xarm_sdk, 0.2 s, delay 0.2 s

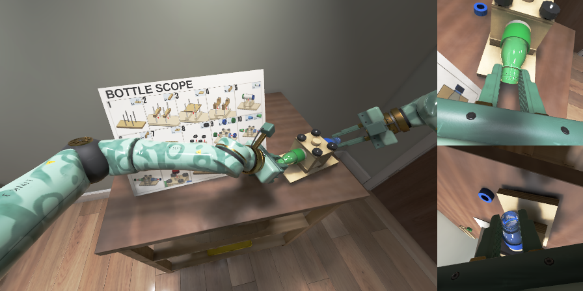R 613 -372 830, 17 64 -75, -77 -39 -50, 23. L 513 -162 825, 38 -74 -55, -89 -46 1, 24. Base. Head 3 48. Camera 214 4 1221, 67 3 -74, 5 -100 0
right.set_servo_cartesian([612.9, -372.3, 830.1, -146.2, 25.5, -47.4])
right.set_gripper_position(180)
left.set_servo_cartesian([513.4, -161.7, 825.1, 179.2, -56.5, -62.0])
left.set_gripper_position(182)
base.move(0.0, 0.0, 0.0)
head.move(3.0, 47.7)

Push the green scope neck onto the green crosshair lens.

right.set_servo_cartesian([612.2, -368.6, 830.2, -145.9, 25.8, -46.9])
right.set_gripper_position(153)
left.set_servo_cartesian([514.9, -165.8, 826.5, 179.0, -56.7, -62.3])
left.set_gripper_position(152)
base.move(-0.1, 0.2, 0.0)
